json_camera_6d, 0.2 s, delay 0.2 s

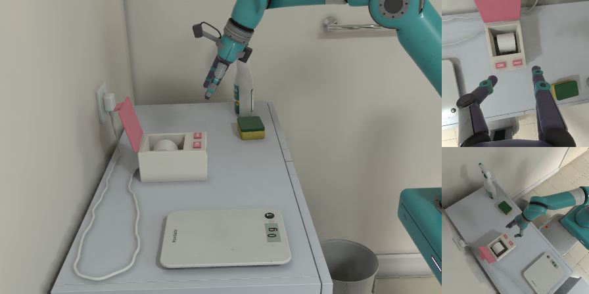R -22 -133 1079, -42 77 48, 9 -49 87, 55, tips 0 -35 122, 10 33 132, -10 36 132. Camera 1320, -3 -91 -41
{"arm": {"position": [-0.022, -0.133, 1.079], "rotation": [-0.903, -0.409, -0.133, 0.093, -0.488, 0.868], "gripper": 0.055, "thumb": [0.000, -0.035, 0.122], "index": [0.010, 0.033, 0.132], "middle": [-0.010, 0.036, 0.132]}}

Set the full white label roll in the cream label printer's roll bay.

{"done": true}
